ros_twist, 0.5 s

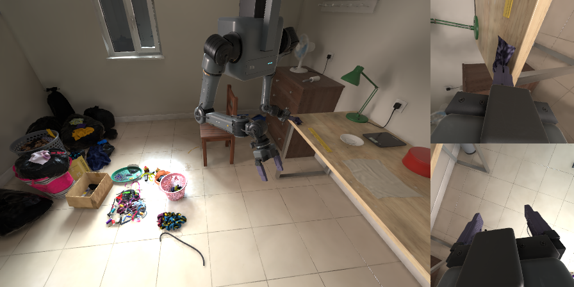R 445 -249 1013, 57 0 -82, 0 -100 0, 94. L 43 544 840, 42 80 -42, -20 -37 -91, 2. Base. Camera 762 -790 1607, -65 47 -60, 59 81 0

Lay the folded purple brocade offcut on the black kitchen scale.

right_twist: {linear: {x: 0.000, y: 0.000, z: 0.000}, angular: {x: 0.00, y: 0.00, z: 0.00}}
right_gripper: {position: 0.094}
left_twist: {linear: {x: 0.105, y: 0.050, z: 0.119}, angular: {x: -0.14, y: 0.07, z: -0.03}}
left_gripper: {position: 0.005}
cmd_vel: {linear: {x: 0.000, y: 0.000}, angular: {z: 0.000}}
